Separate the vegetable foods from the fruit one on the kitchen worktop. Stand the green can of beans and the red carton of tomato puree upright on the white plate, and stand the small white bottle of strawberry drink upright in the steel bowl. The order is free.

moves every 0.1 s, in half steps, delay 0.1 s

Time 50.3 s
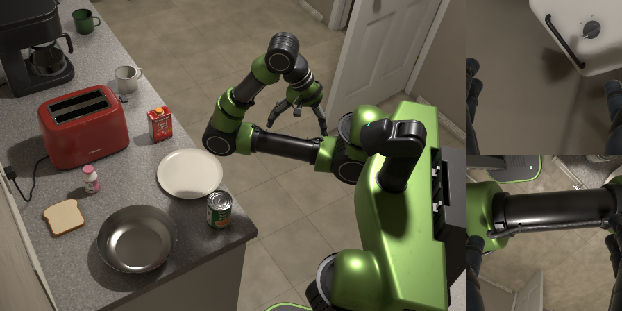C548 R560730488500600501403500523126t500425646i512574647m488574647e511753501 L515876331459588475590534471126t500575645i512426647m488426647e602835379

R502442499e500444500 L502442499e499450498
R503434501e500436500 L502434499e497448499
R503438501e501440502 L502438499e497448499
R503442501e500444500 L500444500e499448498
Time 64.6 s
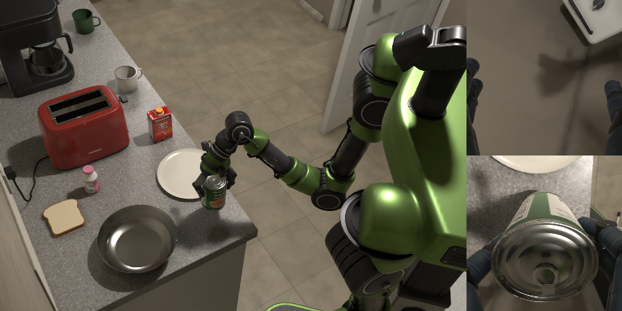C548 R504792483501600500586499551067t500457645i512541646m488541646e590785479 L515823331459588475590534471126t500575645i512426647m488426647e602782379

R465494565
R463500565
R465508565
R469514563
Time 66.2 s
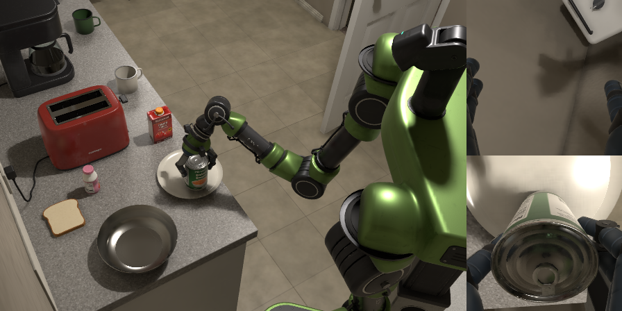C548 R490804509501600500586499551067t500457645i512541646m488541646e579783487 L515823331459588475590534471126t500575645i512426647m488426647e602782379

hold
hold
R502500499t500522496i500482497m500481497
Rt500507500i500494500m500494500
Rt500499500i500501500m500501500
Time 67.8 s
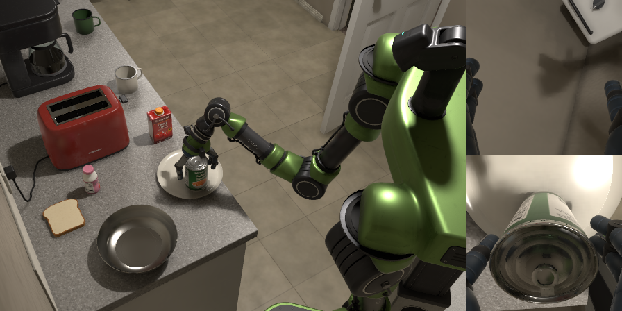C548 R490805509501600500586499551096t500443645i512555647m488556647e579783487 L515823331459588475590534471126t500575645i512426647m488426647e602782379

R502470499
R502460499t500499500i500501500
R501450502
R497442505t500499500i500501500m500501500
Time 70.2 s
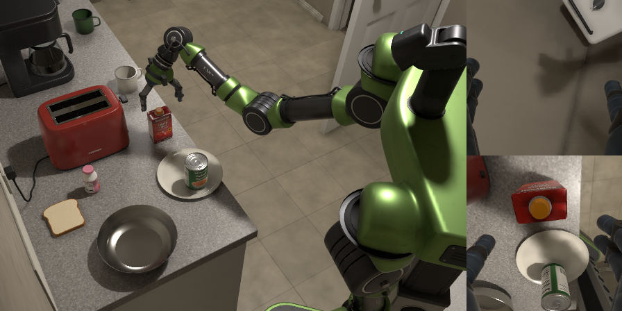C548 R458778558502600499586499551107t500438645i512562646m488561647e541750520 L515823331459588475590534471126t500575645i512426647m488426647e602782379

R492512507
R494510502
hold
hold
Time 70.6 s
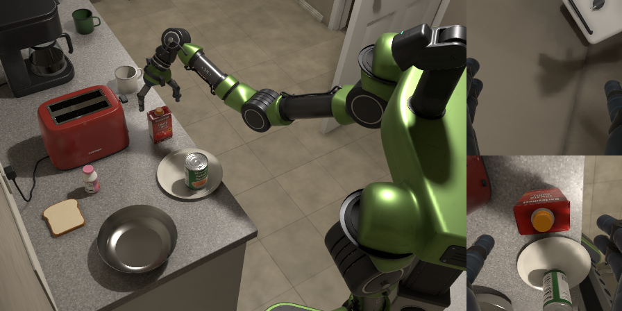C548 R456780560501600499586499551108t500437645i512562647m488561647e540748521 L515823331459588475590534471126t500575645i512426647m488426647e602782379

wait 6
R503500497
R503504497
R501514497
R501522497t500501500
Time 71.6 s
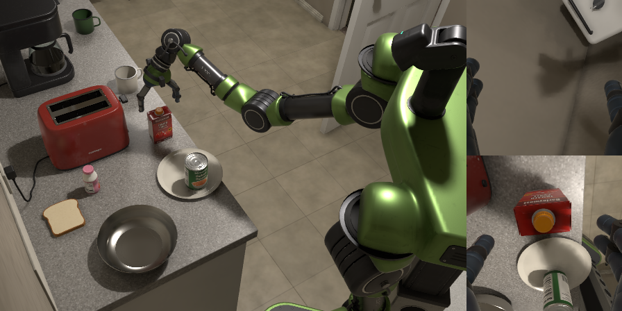C548 R456781560501600500586499551108t500437645i512562647m488561647e540749521 L515823331459588475590534471126t500575645i512426647m488426647e602782379

R499532498t500505501i500497500m500498500
R500538500t500503500
R500542500t500507501i500495501m500496501
R500542500t500502500i500497500m500498500
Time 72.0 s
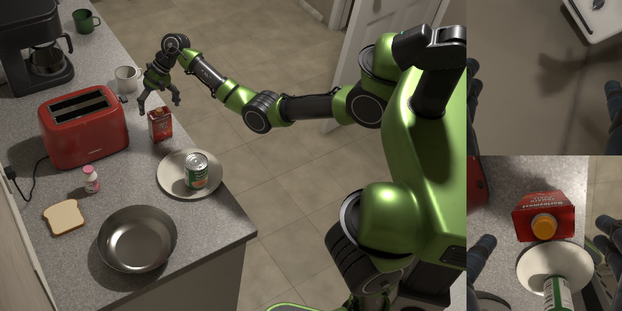C548 R456786560501600500586499551103t500440646i512560647m488560647e541749520 L515823331459588475590534471126t500575645i512426647m488426647e602782379

R502546499t500504500i500497500m500497500
R502550499t500510500i500492500m500492500
R504552499500498500500t500500499i500500499m500501500
R504548499t500506500i500494500m500495500
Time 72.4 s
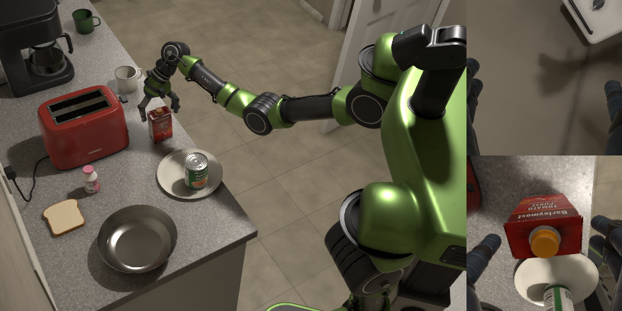C548 R456794560501600499586499551092t500446646i512555647m488555647e542751520 L515823331459588475590534471126t500575645i512426647m488426647e602782379

R504538499t500496500i500502500m500501500
R502528499m500500499
R502516499
hold
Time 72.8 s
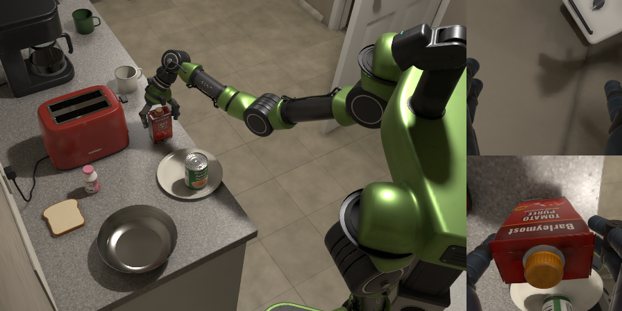C548 R456802560501600499585499552092t500445646i512554647m488554647e542751520 L515823331459588475590534471126t500575645i512426647m488426647e602782379

hold
Rt500503500i500497500m500496500
Rt500511500i500489500m500488500
Ri500489500m500488500
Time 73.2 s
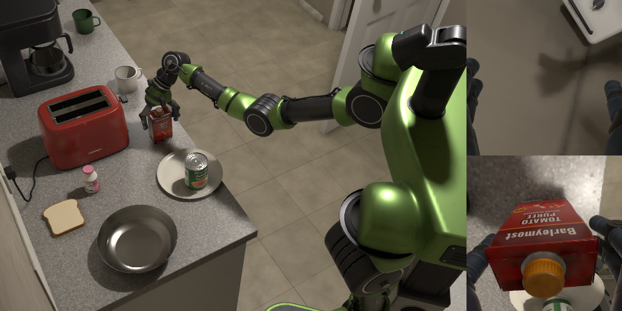C548 R456803561501600499585499552090t500446646i512553647m488552647e542751520 L515823331459588475590534471126t500575645i512426647m488426647e602782379

Rt500511500i500489500m500488500
Rt500510500i500490500m500495500
Rt500499500i500495500m500501500
Rt500507499i500495500m500494500
Rt500516498i500489499m500486499
Rt500524496i500483498m500481498
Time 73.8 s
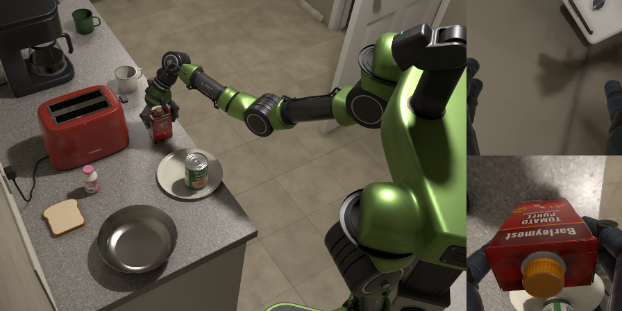C548 R456803561501600499585499552070t500456646i512542647m488543647e542751520 L515823331459588475590534471126t500575645i512426647m488426647e602782379

hold
Rt500524495i500481497m500480497
Rt500523496
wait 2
R502492499
R502488499
R502482499
R501476497
R503470495
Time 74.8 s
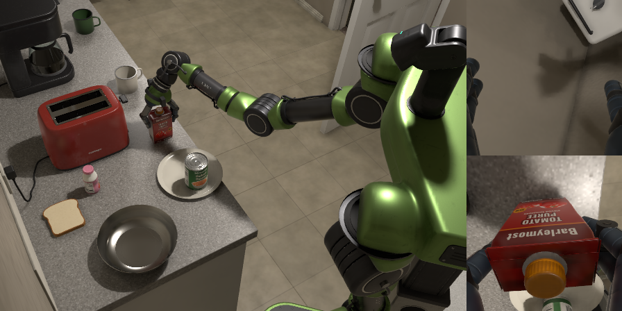C548 R456802561501600499585499552068t500457645i512542647m488542647e542751520 L515823331459588475590534471126t500575645i512426647m488426647e602782379

R504468492
R506462492
R507460489
R510458486
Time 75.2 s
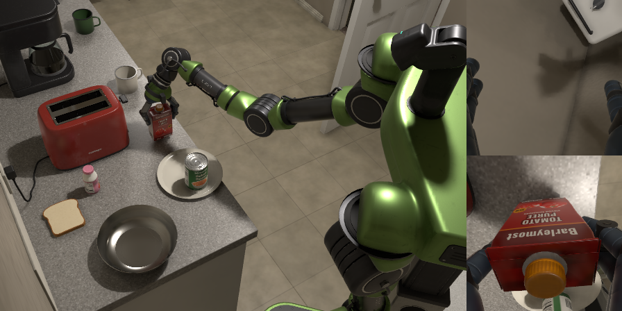C548 R456798560501600499585499552068t500457645i512542647m488542647e542752519 L515823331459588475590534471126t500575645i512426647m488426647e602782379

R514460478
R519464470
R523470463
R531476454
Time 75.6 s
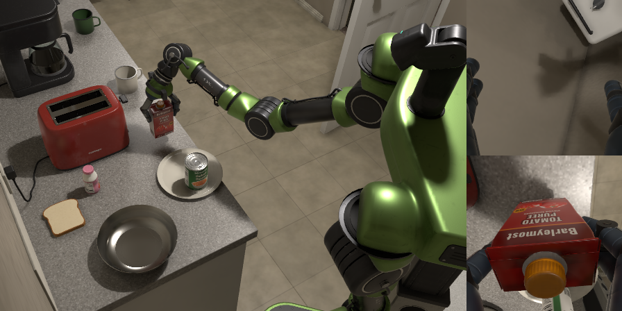C548 R458791557501600500585499552068t500457645i512542647m488542647e544755517 L515823331459588475590534471126t500575645i512426647m488426647e602782379

R538478449
R544484443
R549490439
R550496435
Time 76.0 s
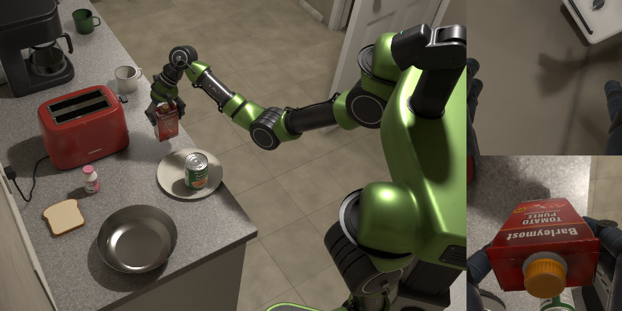C548 R463789549501600500586499552068t500457645i512542647m488542647e548761513 L515823331459588475590534471126t500575645i512426647m488426647e602782379

R549500433
R544504437
R541510440
R537516447
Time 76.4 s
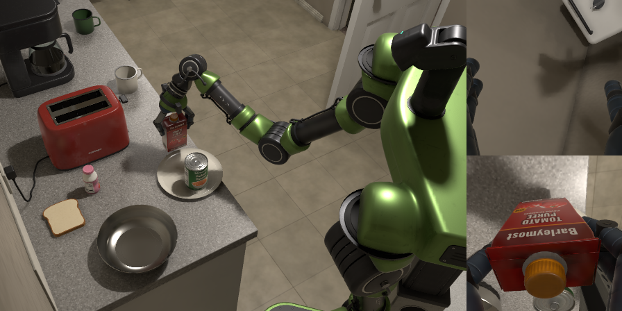C548 R471789538501600500585499552068t500457645i512542647m488542647e555768506 L515823331459588475590534471126t500575645i512426647m488426647e602782379

R533520455
R528522465
R522524471
R516524480
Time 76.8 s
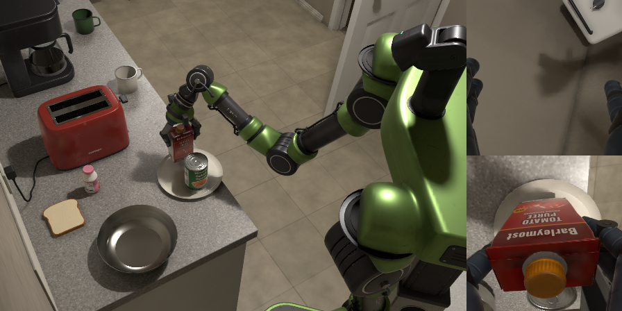C548 R477793530501600500586499552068t500457645i512542647m488542647e561773501 L515823331459588475590534471126t500575645i512426647m488426647e602782379

R512522485
R508520491
R506516494
R504514494
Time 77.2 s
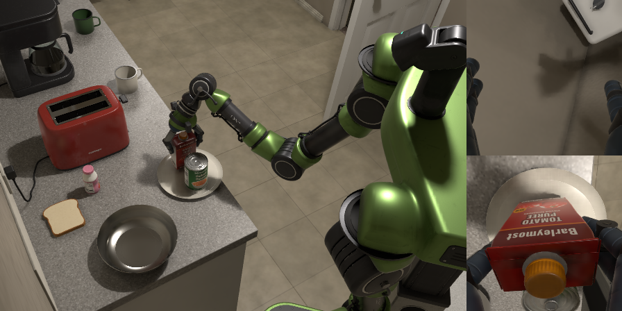C548 R478798528501600500585499552068t500457645i512542647m488542647e564776498 L515823331459588475590534471126t500575645i512426647m488426647e602782379

R503510497
R501506497
R501504497
hold
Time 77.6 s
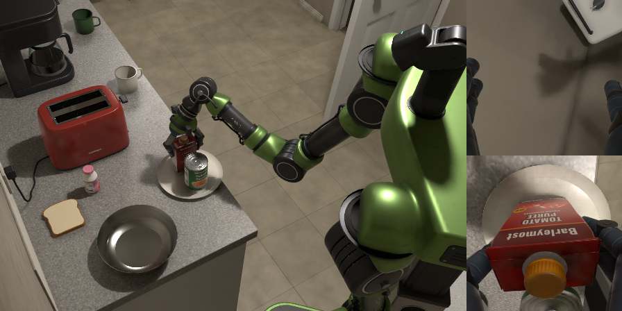C548 R479801527501600499585499552068t500457645i512542647m488542647e565776497 L515823331459588475590534471126t500575645i512426647m488426647e602782379

hold
R501500497t500517498i500486498m500485498
Rt500506500i500495500m500495500
R502500499t500499500i500501500m500501500
Rt500498500i500502500m500502500
Rt500497500i500503500m500503500
Rt500496500i500504500m500504500
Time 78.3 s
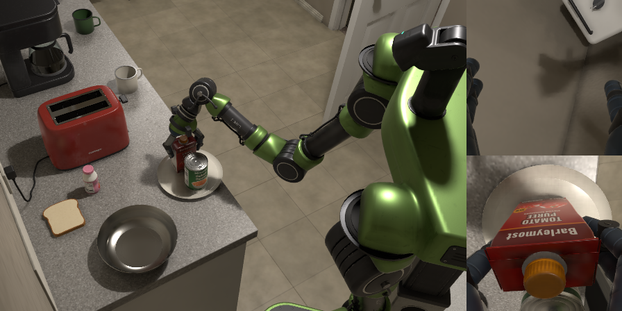C548 R479801527501600500585499552073t500455645i512544647m488545647e565776497 L515823331459588475590534471126t500575645i512426647m488426647e602782379

Rt500488500i500511500m500511500
hold
Rt500493500
hold
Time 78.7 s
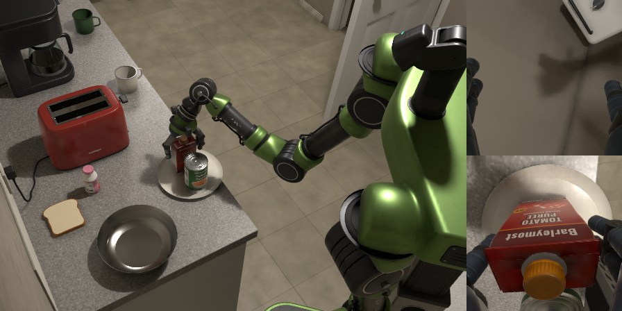C548 R479801527501600499585499552093t500444645i512554647m488554647e565776497 L515823331459588475590534471126t500575645i512426647m488426647e602782379

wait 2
R502494499
R502488499
R502480499
R502474499
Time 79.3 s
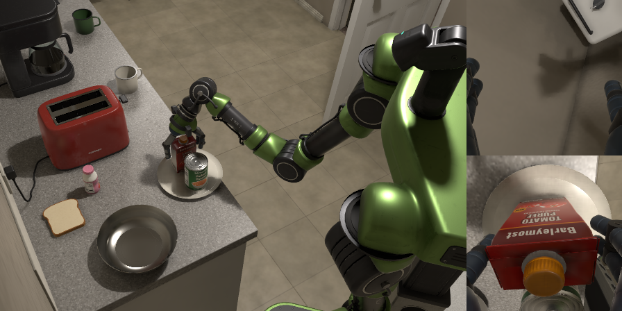C548 R479800527501600500585499552096t500443646i512555647m488556647e565776498 L515823331459588475590534471126t500575645i512426647m488426647e602782379

R502468499
R502462499
R502456499
R500450500
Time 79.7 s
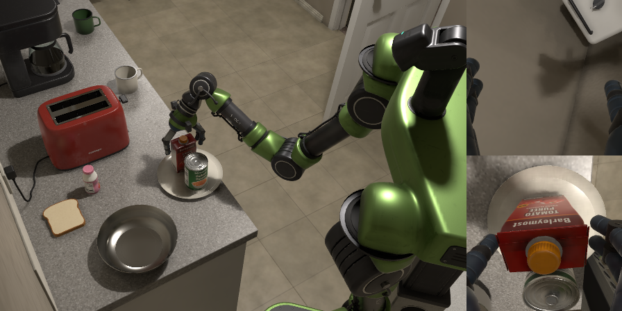C548 R479794527501600500585499552096t500443646i512555647m488556647e563775499 L515823331459588475590534471126t500575645i512426647m488426647e602782379

R499446496
R498444494
R494446489
R491448486501498502500
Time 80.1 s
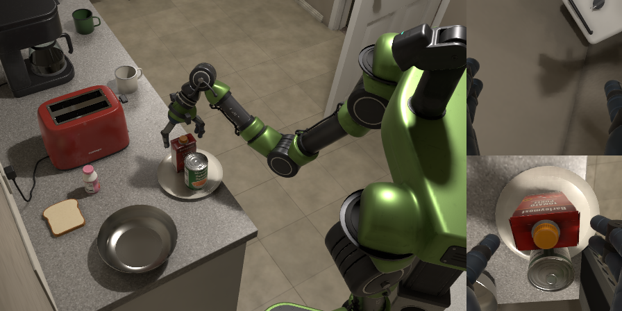C548 R478785526501600500585499552096t500443646i512555647m488556647e560773500 L515823331459588475590534471126t500575645i512426647m488426647e602782379

R486450484504490507500
R483454480508484512500
R476458479511478515500
R471464476511476515500t500501500m500499500
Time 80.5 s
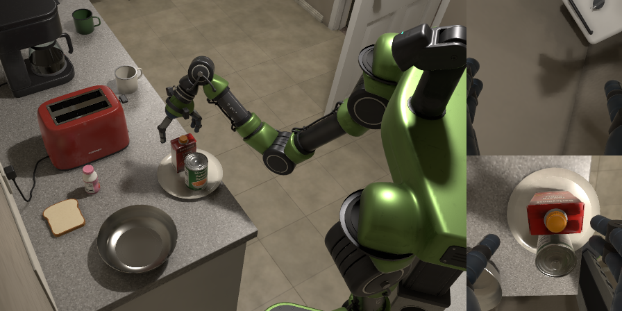C548 R475777524496600503581502558096t500443646i512555647m488556647e556771500 L515823331459588475590534471126t500575645i512426647m488426647e602782379

R463470472511476515500
R460476469511476515500
R454484465511476515500t500505500i500496500m500496500
R451490462510476518500t500502500i500498500m500499500
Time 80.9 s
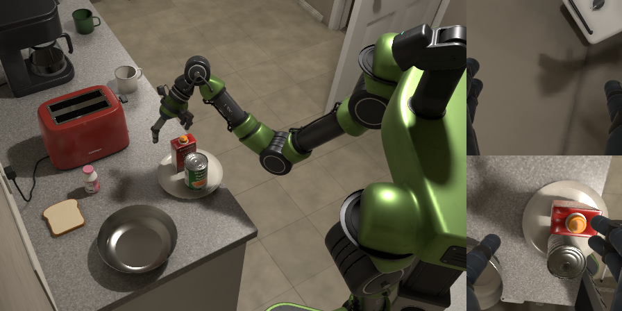C548 R469773520487599508573504568094t500444645i512555647m488555647e554770499 L515823331459588475590534471126t500575645i512426647m488426647e602782379

R446494459510476518500t500506500i500495500m500495500
R442498459510476518500t500499500i500499500m500499500
R437504456511476515500t500499500
R430510454512476517500t500499500
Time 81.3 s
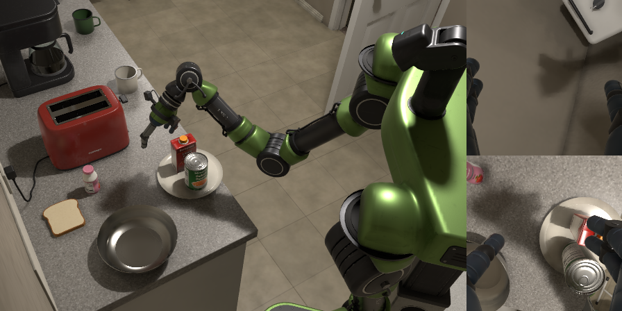C548 R458772513476596512562505578087t500447646i512552647m488551647e551769496 L515823331459588475590534471126t500575645i512426647m488426647e602782379

R427520453512476517500
R427526453512476517500m500499500
R426534455512476517500t500501500i500499500
R425538460510476518500i500501500m500499500
